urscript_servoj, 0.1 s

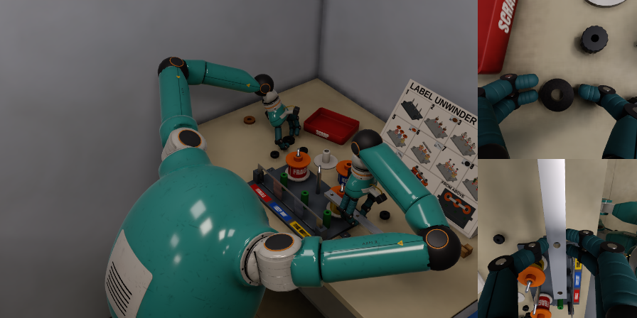R joints 114 67 -59 124 110 -100 -97, 387 -134 1001, 1 0 -100, -100 -5 -1, 17, tips 0 -18 144, 12 16 146, -12 16 145. L joints 98 98 -88 100 -68 47 -131, 543 378 855, 31 -30 -90, -83 -55 -10, 48, tips 0 34 129, 12 -30 130, -12 -32 131. Torso joints 399. Base. Camera -437 -959 2104, 39 68 -63, 86 -51 -2
servoj([1.9953, 1.1708, -1.0340, 2.1569, 1.9177, -1.7371, -1.7004]) # right
rq_move(220) # right
set_thumb([0.000, -0.018, 0.144]) # right
set_index([0.012, 0.016, 0.146]) # right
set_middle([-0.012, 0.016, 0.145]) # right
servoj([1.7108, 1.7059, -1.5365, 1.7430, -1.1785, 0.8234, -2.2912]) # left
rq_move(158) # left
set_thumb([0.000, 0.034, 0.129]) # left
set_index([0.012, -0.030, 0.130]) # left
set_middle([-0.012, -0.032, 0.131]) # left
set_torso([0.399])
set_base([0.000, 0.000, 0.0000])

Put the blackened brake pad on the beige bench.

servoj([1.9966, 1.1690, -1.0341, 2.1537, 1.9181, -1.7386, -1.7011]) # right
rq_move(251) # right
set_thumb([0.000, 0.016, 0.124]) # right
set_index([0.012, -0.013, 0.131]) # right
set_middle([-0.012, -0.013, 0.130]) # right
servoj([1.7091, 1.7020, -1.5366, 1.7374, -1.1731, 0.8263, -2.2955]) # left
rq_move(145) # left
set_thumb([0.000, 0.037, 0.130]) # left
set_index([0.012, -0.031, 0.130]) # left
set_middle([-0.012, -0.039, 0.135]) # left
